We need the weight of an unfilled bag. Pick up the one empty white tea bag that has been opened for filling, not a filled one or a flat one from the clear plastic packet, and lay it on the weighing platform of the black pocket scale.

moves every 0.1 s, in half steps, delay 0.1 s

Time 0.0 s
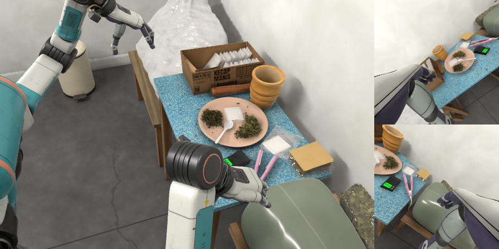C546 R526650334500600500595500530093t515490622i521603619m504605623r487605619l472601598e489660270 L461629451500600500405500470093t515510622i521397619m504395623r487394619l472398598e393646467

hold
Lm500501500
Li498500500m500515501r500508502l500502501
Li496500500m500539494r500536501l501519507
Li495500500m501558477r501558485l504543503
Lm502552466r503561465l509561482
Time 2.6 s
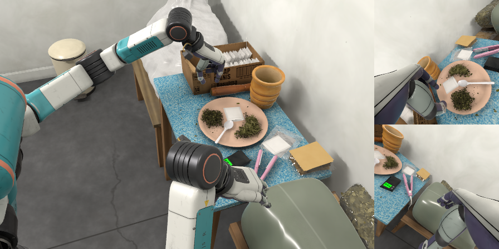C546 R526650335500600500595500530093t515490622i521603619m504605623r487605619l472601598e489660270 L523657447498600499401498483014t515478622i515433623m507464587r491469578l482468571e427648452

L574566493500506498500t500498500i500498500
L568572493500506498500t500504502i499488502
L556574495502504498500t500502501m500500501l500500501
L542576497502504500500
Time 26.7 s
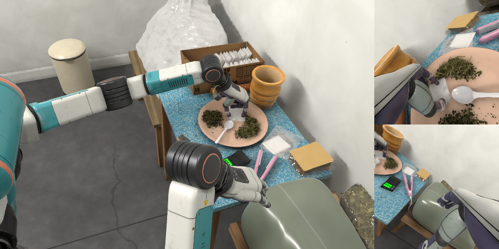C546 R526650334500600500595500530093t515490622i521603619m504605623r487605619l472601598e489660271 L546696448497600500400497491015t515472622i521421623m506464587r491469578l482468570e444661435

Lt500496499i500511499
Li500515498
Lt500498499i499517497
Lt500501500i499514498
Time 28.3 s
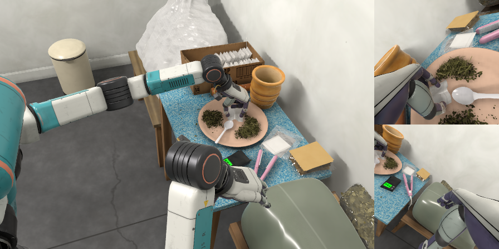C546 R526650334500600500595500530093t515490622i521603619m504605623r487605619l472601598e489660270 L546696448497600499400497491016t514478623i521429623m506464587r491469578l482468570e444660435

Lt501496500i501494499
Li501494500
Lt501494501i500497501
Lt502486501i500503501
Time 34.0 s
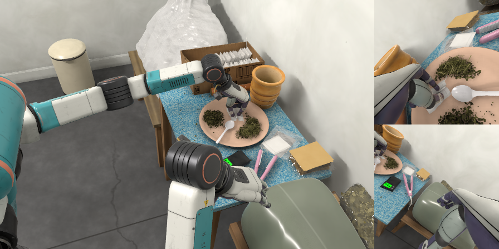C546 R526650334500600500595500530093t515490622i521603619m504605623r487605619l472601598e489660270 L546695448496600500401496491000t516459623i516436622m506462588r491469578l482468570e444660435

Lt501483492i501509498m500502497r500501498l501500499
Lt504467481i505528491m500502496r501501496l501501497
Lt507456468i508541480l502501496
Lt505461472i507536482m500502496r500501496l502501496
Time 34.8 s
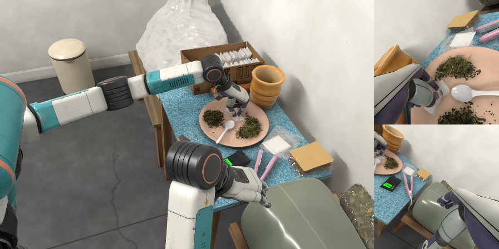C546 R526650334500600500595500530093t515490622i521603619m504605623r487605619l472601598e489660270 L546696448496600500401496491000t517452621i516439622m506462586r492470573l484469563e444660435

Lr500501496
Lm500502496r500501496l500500498
Lr500501496l500499498
Lm500502496r500500496
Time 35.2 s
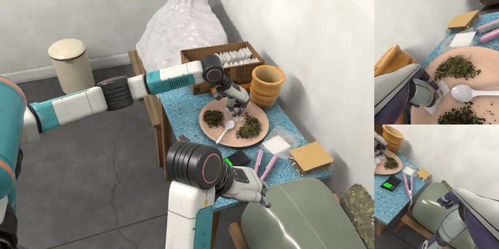C546 R526650334500600500595500530093t515490622i521603619m504605623r487605619l472601598e489660270 L546696448496600500401496491000t517452621i516439622m506462585r492471568l483470559e444660435

Ll500499499
Lm501502496r500500497
Lr500500497
Lm501502496l501500500
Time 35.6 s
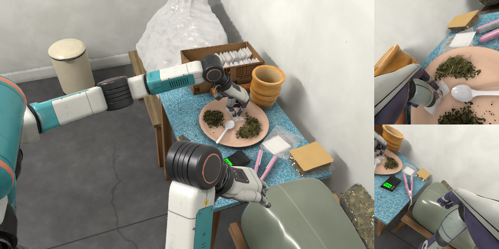C546 R526650334500600500595500530093t515490622i521603619m504605623r487605619l472601598e489660270 L546696448496600500401496491000t517452621i516439622m506462584r492472565l483469557e444660435

hold
hold
hold
hold
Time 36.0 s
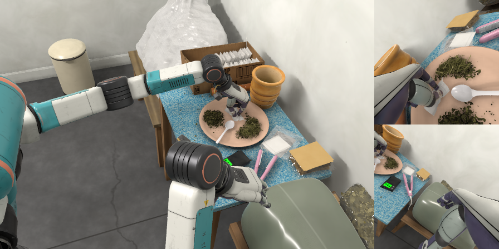C546 R526650334500600500595500530093t515490622i521603619m504605623r487605619l472601598e489660270 L546696448496600500401496491000t517452621i516439622m506462583r492472564l483469556e444660435

hold
hold
hold
hold
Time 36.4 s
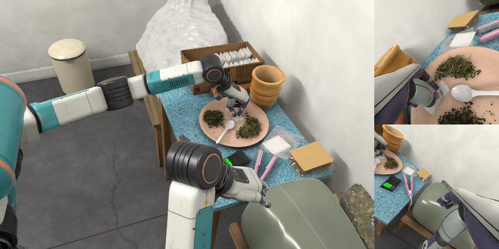C546 R526650334500600500595500530093t515490622i521603619m504605623r487605619l472601598e489660270 L546696448496600500401496491000t517452621i516439622m506462583r492472564l483469556e444660435

hold
hold
hold
hold
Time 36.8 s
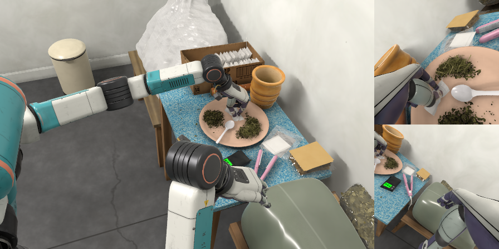C546 R526650334500600500595500530093t515490622i521603619m504605623r487605619l472601598e489660270 L546696448496600500401496491000t517452621i516439622m506462583r492472564l483469556e444660435

hold
hold
hold
hold
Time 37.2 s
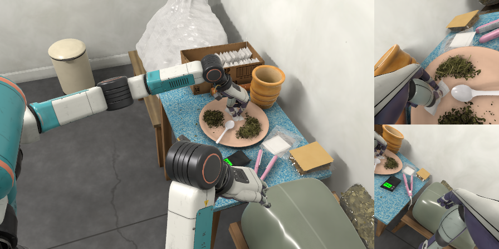C546 R526650334500600500595500530093t515490622i521603619m504605623r487605619l472601598e489660270 L546696448496600500401496491000t517452621i516439622m506462583r492472564l483469556e444660435

hold
hold
hold
hold
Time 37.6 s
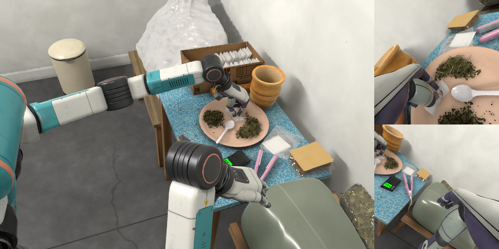C546 R526650334500600500595500530093t515490622i521603619m504605623r487605619l472601598e489660270 L546696448496600500401496491000t517452621i516439622m506462583r492472564l483469556e444660435

hold
hold
hold
hold
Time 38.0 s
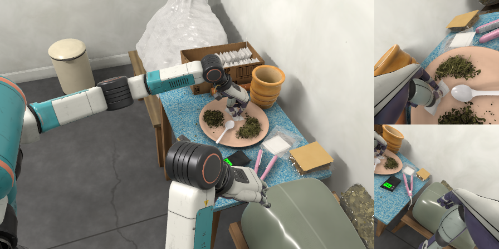C546 R526650334500600500595500530093t515490622i521603619m504605623r487605619l472601598e489660270 L546696448496600500401496491000t517452621i516439622m506462583r492472564l483469556e444660435

hold
hold
hold
hold
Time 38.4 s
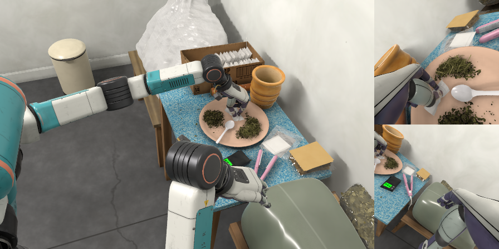C546 R526650334500600500595500530093t515490622i521603619m504605623r487605619l472601598e489660270 L546696448496600500401496491000t517452621i516439622m506462583r492472564l483469556e444660435

hold
hold
hold
hold
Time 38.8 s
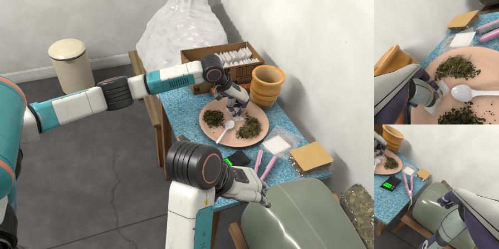C546 R526650334500600500595500530093t515490622i521603619m504605623r487605619l472601598e489660270 L546696448496600500401496491000t517452621i516439622m506462583r492472564l483469556e444660435

hold
hold
hold
hold
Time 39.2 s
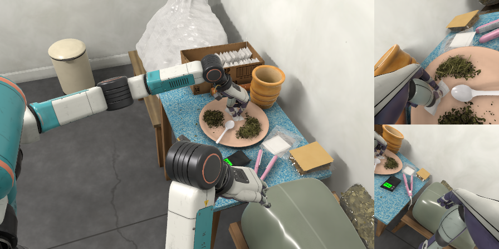C546 R526650334500600500595500530093t515490622i521603619m504605623r487605619l472601598e489660270 L546696448496600500401496491000t517452621i516439622m506462583r492472564l483469556e444660435

hold
hold
hold
hold
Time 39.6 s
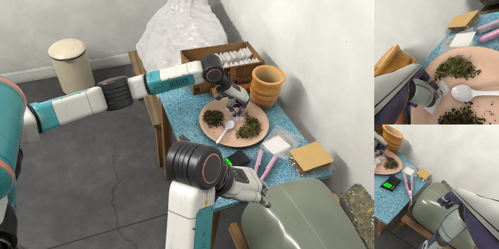C546 R526650334500600500595500530093t515490622i521603619m504605623r487605619l472601598e489660270 L546696448496600500401496491000t517452621i516439622m506462583r492472564l483469556e444660435

hold
hold
hold
hold
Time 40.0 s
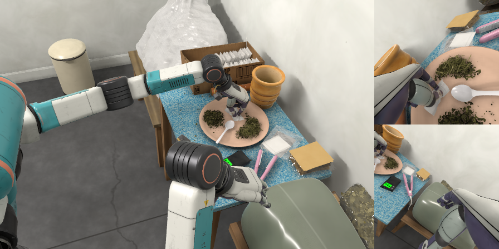C546 R526650334500600500595500530093t515490622i521603619m504605623r487605619l472601598e489660270 L546696448496600500401496491000t517452621i516439622m506462583r492472564l483469556e444660435

hold
hold
hold
hold
